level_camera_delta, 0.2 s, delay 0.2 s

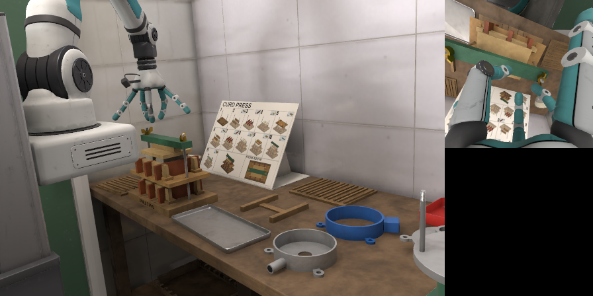R -234 152 1268, 0 100 1, -4 -1 100, 49, tips 0 -33 147, 112 -36 130, 19 26 147, -19 27 147, -112 -36 129. Base. Camera 423, -2 21 98, 100 9 0

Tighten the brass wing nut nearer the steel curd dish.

R545482430500420500501t500500500i502500498m500500500r500500500l500500501 B500500500
